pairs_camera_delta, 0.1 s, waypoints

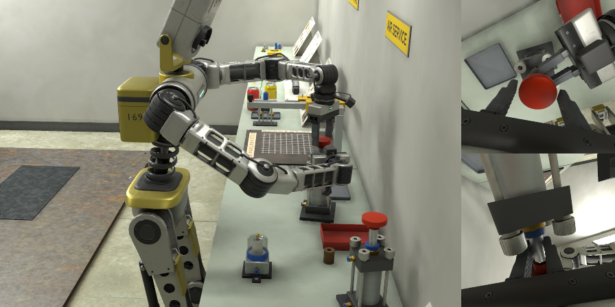R 292 -1 1902, -12 -27 95, -99 4 -12, 19. L 292 -46 1886, 0 94 34, -66 25 -71, 66. Base. Camera 865, 0 -94 -34

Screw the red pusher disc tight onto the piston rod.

R: position x=+0 y=+0 z=+0 rotation rx=+0.1 ry=-0.1 rz=-0.2 grip=-19 | L: position x=+0 y=-10 z=-3 rotation rx=+0.3 ry=-17.8 rz=-6.8 grip=-1 | base forward=+0 left=+0 turn_left=+0.0
